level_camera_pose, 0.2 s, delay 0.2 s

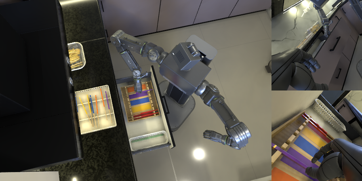R 13 1789 619, -1 100 -1, 11 -1 -99, 1, tips 19 27 105, 18 52 106, 4 29 64, -7 28 54, -17 30 50. L 493 1624 235, -31 94 15, 85 34 -40, 36, tips 13 -15 105, 18 -63 105, 3 -64 106, -10 -64 102, -23 -66 92. Base. Camera 1847, -1 94 33, 100 1 0
R503947405499600499511499401001t500500500i500500500m500500500r500500500l500500500 L623906309469594515585534460036t500500500i500500500m500500500r500500500l500500500 B500500500

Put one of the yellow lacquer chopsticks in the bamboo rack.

R491928416500600491532491406001l501500500 Lt500501499
